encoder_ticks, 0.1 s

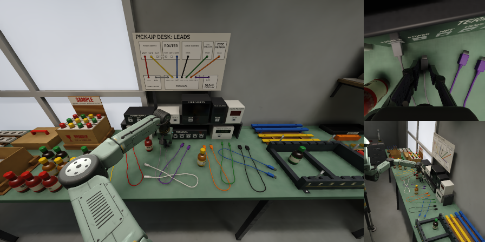R joints -56 91 88 91 -85 -80 -26, 824 93 23, 22 -4 -97, -17 -99 0, 25. Torso joints 609. Base. Head 0 33. Camera 245 0 579, 84 0 -54, 0 -100 0
1408,3079,3054,3088,1082,1138,1754,25,609,0,0,2048,2049,2423

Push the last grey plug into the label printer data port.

1408,3077,3054,3087,1082,1139,1757,0,609,0,0,2048,2048,2423
